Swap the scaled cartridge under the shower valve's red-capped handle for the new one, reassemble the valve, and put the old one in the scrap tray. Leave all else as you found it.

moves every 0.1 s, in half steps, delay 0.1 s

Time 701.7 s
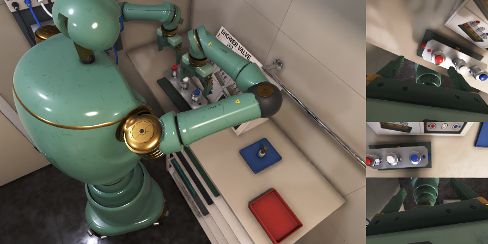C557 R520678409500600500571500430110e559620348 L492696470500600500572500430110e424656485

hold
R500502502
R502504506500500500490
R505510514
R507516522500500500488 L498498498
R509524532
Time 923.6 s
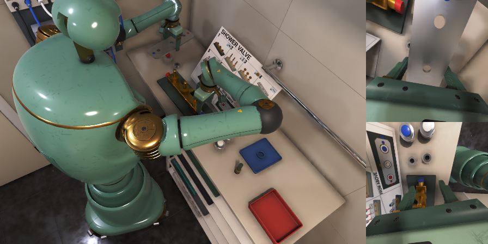C557 R534706404500600500439500421059e562630341 L494715511500600500429500570084e433673475

R515502471500464500500
R517504473500464498500
R517508475498464498500
R513512475498464500500
R509516480500462500500
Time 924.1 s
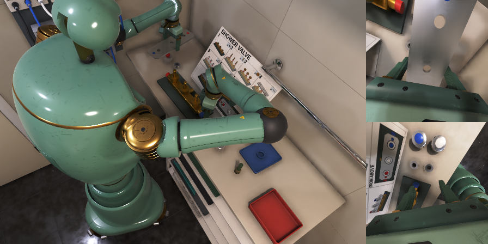C557 R538708397500600500471500404059e563629333 L494715511500600500429500570084e433673475

R509518484500462500500
R507522486500464500500
R506524490500464500500
R502524492500464500500
R500524496500464500500
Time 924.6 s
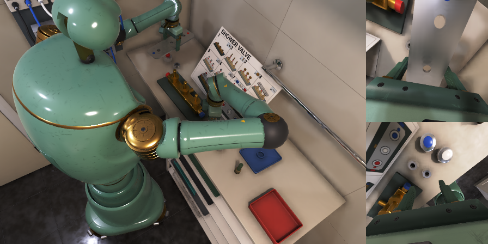C557 R540715394500600500507500400059e563631331 L494715511500600500429500570084e433673475

R500526496500462500500
R500524498500462500500
R498522498500464500500
R498518498500466500500
R500514498500472500500
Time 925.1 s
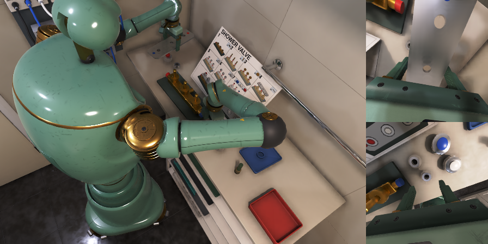C557 R540721393500600500542500409059e563633334 L494715511500600500429500570084e433673475

R500510498500480500500
R498504500500488500500
R498500500
hold
hold
R500504500500496498500
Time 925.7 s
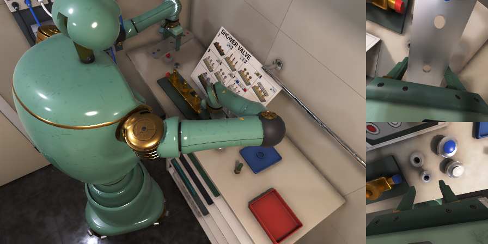C557 R540723393500600500551500414059e563633334 L494715511500600500429500570084e433673475

R500512498500488498503
R498522498500480500500
R498530496500474500496
R500532498500474500500
R500530502502476500500
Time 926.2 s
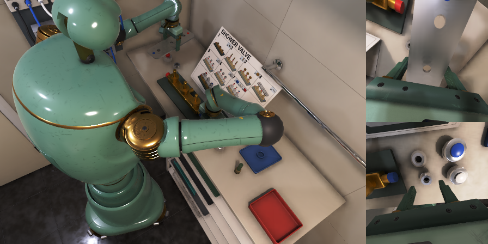C557 R540730393500600499566499425058e563636337 L494715511500600500429500570084e433673475

R498526500502486500500e500524502
R500522498500496500500
R500520498
R498518500
R498516500
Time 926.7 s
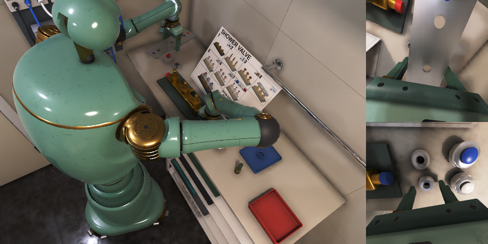C557 R540736393500600500571500430058e563641338 L494715511500600500429500570084e433673475

R500512500
R500508500
hold
hold
hold
R500498498 L500494496500496500500
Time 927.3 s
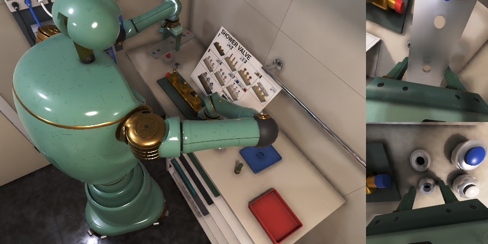C557 R540739393500600500571500430058e563642339 L494715511500600500429500570084e433673475

L500492490500492500500
L503490482500488500500
L505486476500482500500
L507482468498478500500
L508482462498474500500
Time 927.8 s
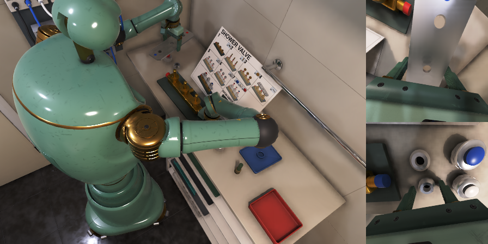C557 R540738393500600500571500430058e563642339 L495713507500600501420499561084e432675474

L508482462500472500500
L508480462500474500500
L508482462498474500500e494492510
L508484462498472500500e493484516
L506486464500472500500
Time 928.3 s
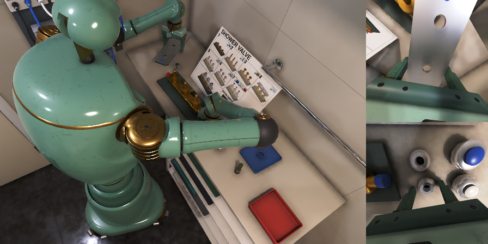C557 R540738393500600500571500430058e563642339 L498709497500600500408500540084e431674475

L508484464500472500500
L508490462498472500500
L506492462498474500500
L506494462500474500500
L506494460500472500500
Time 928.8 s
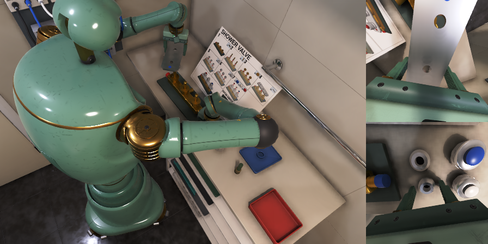C557 R540738393500600500571500430058e563642338 L500706486500600500401500511084e431671477

L506494460498472500500
L508494460500474500500
L510496461500474500500
L508496462498474500500
L506494460500472500500
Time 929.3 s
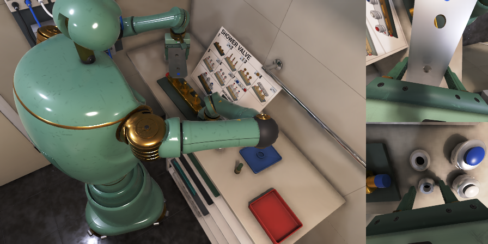C557 R540738393500600500571500430058e563642338 L503706476500600501401500487084e432669478

L508494458500472498500
L508496460500474498500
L508498462500476500500
L512496459498482500500e520498489
L516496459498486500500
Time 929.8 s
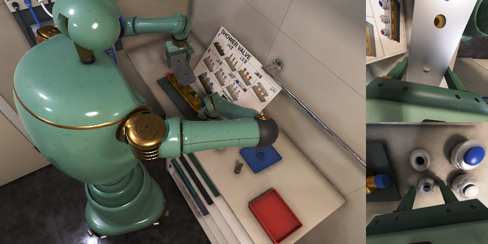C557 R540738393500600500571500430058e563642338 L505705464500600500409500460084e436667476

L516500459500488500500
L518502457500490500500
L518502457500490500500
L518500459500488500500
L518498459500488500500
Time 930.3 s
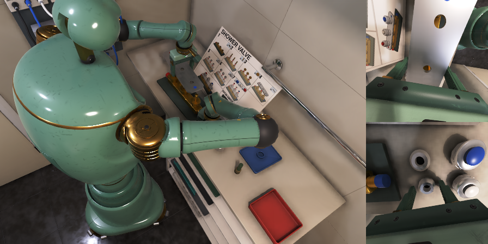C557 R540738393500600500571500430058e563642338 L510706453500600500414500449084e443666472

L516498461500490500500
L513502471500492498500
L507506482500494498500
L502510490500496500500
L500512494
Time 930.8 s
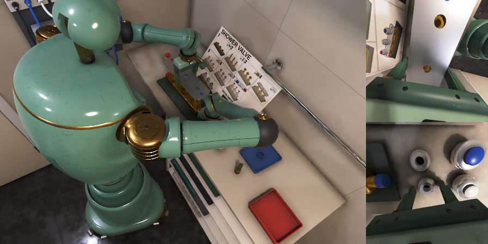C557 R540738393500600500571500430058e563642338 L514707445500600500418500442084e447666469

L500514496
L498514498e498518492
L498512500
L498510500
hold
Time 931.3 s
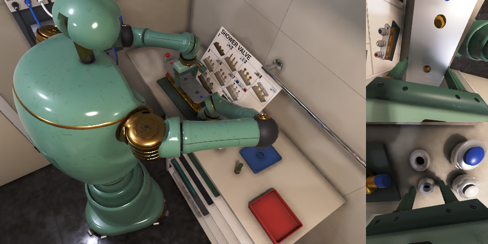C557 R540738393500600500571500430058e563642338 L514711445500600500419500442084e446670468

hold
hold
L498500500
L498502500
L500504500
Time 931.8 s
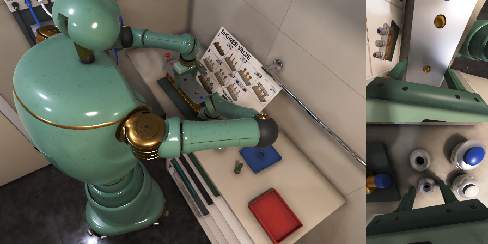C557 R540738393500600500571500430058e563642338 L514713445500600500419500442084e446671468

L500504500
L500504498
L500504500
L500502500
L498502500
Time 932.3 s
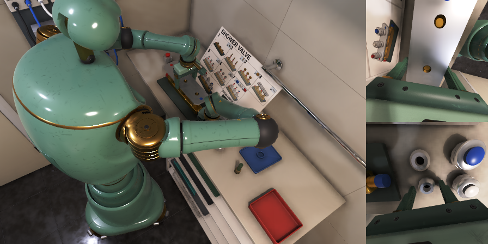C557 R540738393500600500571500430058e563642339 L514715445500600500419500442084e446672467

L498506500
L498510498
L500510498
L500512500
L500512500
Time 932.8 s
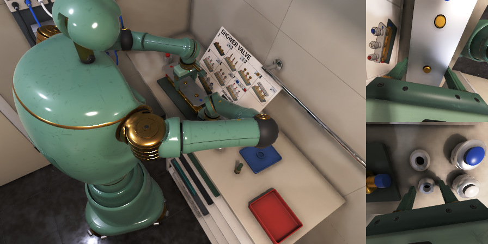C557 R540738393500600500571500430058e563642339 L514717445500600500419500442084e445673466

L500512498
L500512498
L498512500
L498510500
L498510500
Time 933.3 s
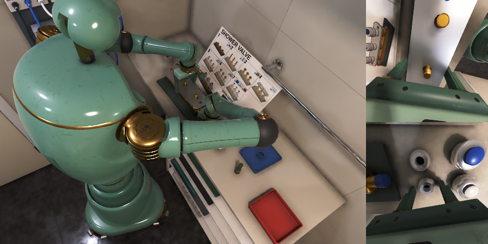C557 R540738393500600500571500430058e563642338 L514722445500600500419500442084e444676465

L498508500
L498504500
L498502498
L500504498
L500504500
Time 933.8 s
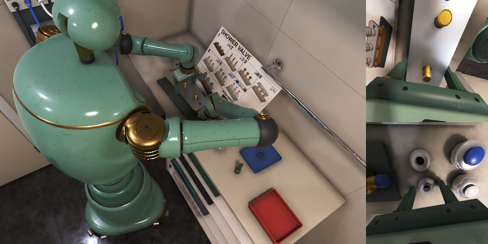C557 R540738393500600500571500430058e563642338 L514724445500600500419500442084e444678464

L500502500
hold
hold
L498498500
L498498502500500500518
L498496502
